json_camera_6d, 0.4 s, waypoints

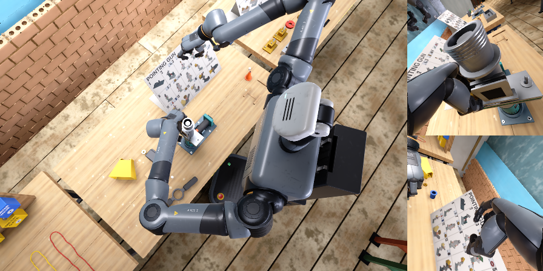R -54 -351 1120, -1 29 96, -100 5 -2, 16, tips 17 24 108, 26 68 109, 6 44 75, -13 40 66. L -110 -48 1187, 8 33 94, -40 87 -28, 29, tips 17 -24 124, 26 -70 125, 6 -69 125, -13 -40 67. Base. Camera 1302, 0 -29 -96
{"right": {"position": [-0.054, -0.351, 1.120], "rotation": [0.056, 0.954, -0.294, -0.998, 0.052, -0.022], "gripper": 0.016, "thumb": [0.017, 0.024, 0.108], "index": [0.026, 0.068, 0.109], "middle": [0.006, 0.044, 0.075], "ring": [-0.013, 0.040, 0.066]}, "left": {"position": [-0.110, -0.048, 1.187], "rotation": [0.915, 0.352, -0.199, -0.397, 0.874, -0.280], "gripper": 0.029, "thumb": [0.017, -0.024, 0.124], "index": [0.026, -0.070, 0.125], "middle": [0.006, -0.069, 0.125], "ring": [-0.013, -0.040, 0.067]}, "base": [0.000, 0.000, 0.000]}

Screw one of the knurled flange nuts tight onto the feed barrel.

{"right": {"position": [-0.054, -0.352, 1.120], "rotation": [0.056, 0.954, -0.294, -0.998, 0.052, -0.022], "gripper": 0.016, "thumb": [0.017, 0.023, 0.108], "index": [0.026, 0.068, 0.109], "middle": [0.006, 0.044, 0.075], "ring": [-0.013, 0.040, 0.066]}, "left": {"position": [-0.109, -0.050, 1.187], "rotation": [0.938, 0.298, -0.179, -0.338, 0.899, -0.278], "gripper": 0.029, "thumb": [0.017, -0.023, 0.123], "index": [0.025, -0.069, 0.124], "middle": [0.006, -0.069, 0.125], "ring": [-0.013, -0.040, 0.067]}, "base": [0.000, 0.000, 0.000]}
